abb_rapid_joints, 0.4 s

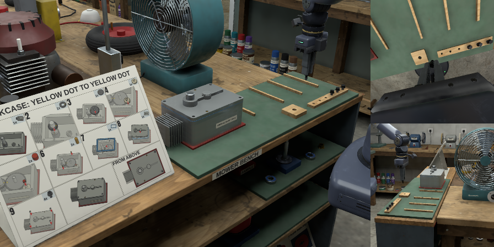R joints 35 26 94 0 60 -22, 393 -237 146, 0 -1 -100, -22 -97 1, 12. Torso joints 528. Base. Camera -48 1046 653, 52 -71 -48, -81 -59 0
MoveAbsJ [35.3,25.8,94.2,-0.3,59.8,-22.3], vmax, fine, tool0;
g_MoveTo 11.9;
Set_torso [528.0];
Set_base [0.0,0.0,0.0];

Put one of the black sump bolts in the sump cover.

MoveAbsJ [22.6,23.7,93.7,0.0,62.5,-9.8], vmax, fine, tool0;
g_MoveTo 0.2;
Set_base [0.0,0.1,0.0];
